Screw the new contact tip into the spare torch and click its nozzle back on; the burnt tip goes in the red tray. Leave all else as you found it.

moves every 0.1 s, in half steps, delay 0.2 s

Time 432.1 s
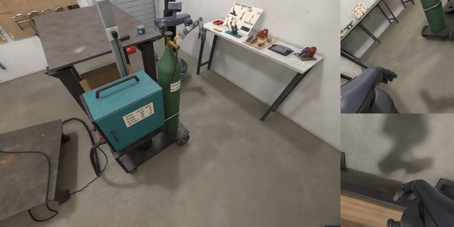C552 R407828726405526484526596505041t515519624i524574625m506574625r490540566l478539560e402748772 L600728748500600500475500597096t515512623i521394624m504394625r487393622l472396602e535716761

R500500502e494518503 L500534502e500536500
R500500502e494516503 L500532502e500534500
Re496516502 L502528502e500528500
Re496512502 L502522502e500522500
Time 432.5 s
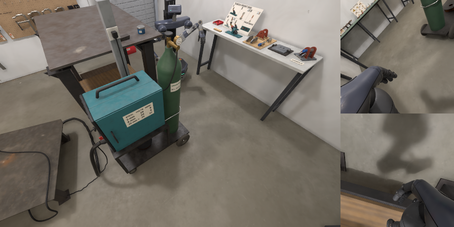C552 R407828726405526484526596505041t515519624i524574625m506574625r490540566l478539560e400752773 L600736748500600500475500597096t515512623i521394624m504394625r487393622l472396602e536725761

Re498510500 L500516502e500518500
L500510502
R500500500
L502502502
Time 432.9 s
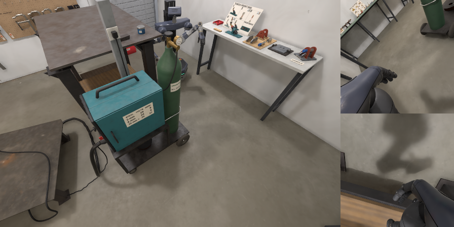C552 R407828726405526484526596505041t515519624i524574625m506574625r490540566l478539560e399754774 L600741748500600500475500597096t515512623i521394624m504394625r487393622l472396602e536730761

hold
hold
hold
B501499500
B507494498
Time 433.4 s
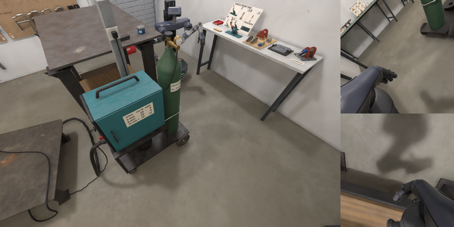C552 R407828726405526484526597505041t515519624i524574625m506574625r490540566l478539560e399754774 L600741748500600500475500597096t515512623i521394624m504394625r487393622l472396602e536731761

L500500502 B515486496
B523478494
B530471492
B536465491
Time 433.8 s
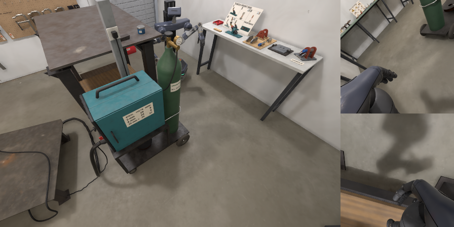C552 R406827723405526485525597505041t515519624i524574625m506574625r490540566l478539560e397754771 L598741744500600499475500597096t515512623i521394624m504394625r487393622l472396602e534731757

B540461490
B544457489
B546455488
B547454487
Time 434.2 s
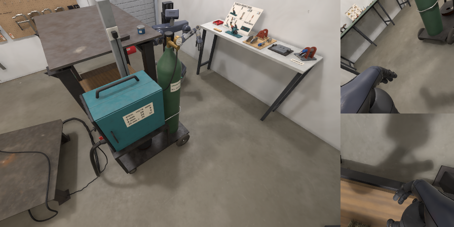C552 R395828706404526487526597504041t515519624i524574625m506574625r490540566l478539560e388754754 L588741722500600500478500598096t515512623i521394624m504394625r487393622l472396602e525731737

B546455487
B545457489
B541461490
B536465490
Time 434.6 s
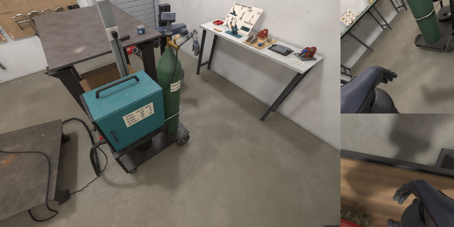C552 R379828680404526492526597503041t515519624i524574625m506574625r490540566l478539560e376754732 L573741688500600500482500598096t515512623i521394624m504394625r487393622l472396602e511731709

B530470492
B524477494
B517485496
B508492498
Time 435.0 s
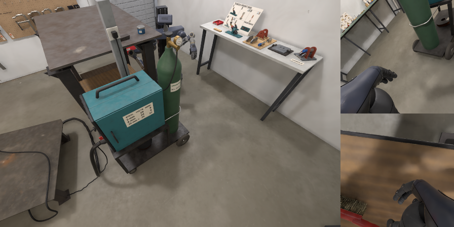C552 R368828664404526494526597503041t515519624i524574625m506574625r490540566l478539560e365754714 L562741667500600500485500599096t515512623i521394624m504394625r487393622l472396602e500731688

hold
hold
hold
hold
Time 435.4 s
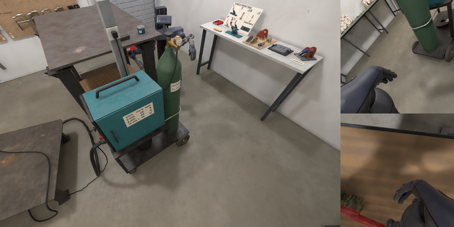C552 R366828661404526495526597502041t515519624i524574625m506574625r490540566l478539560e362754709 L559741663500600500485500599096t515512623i521394624m504394625r487393622l472396602e497730682

hold
hold
Rt500499500i500501500m500501500
R494498501500506500500t500498500i500502500m500502500
R486498500500512500500
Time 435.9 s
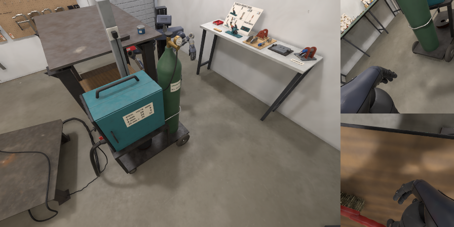C552 R366828661404526495526597502041t515519624i524574625m506574625r490540566l478539560e362754709 L559741663500600500485500599096t515512623i521394624m504394625r487393622l472396602e497731682

R482498500500516502500
R480498502500518502500
R478498501500520500500
R476498499500524500500
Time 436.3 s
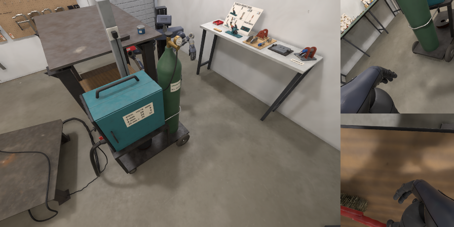C552 R363828661403526502526597501044t515517624i524576625m506576626r490540566l478539560e363755709 L559741662500600500485500599096t515512623i521394624m504394625r487393622l472396602e497731682

R476498497500526502500
R476498497500528502500
R478498497500528502500
R482500496500528502500
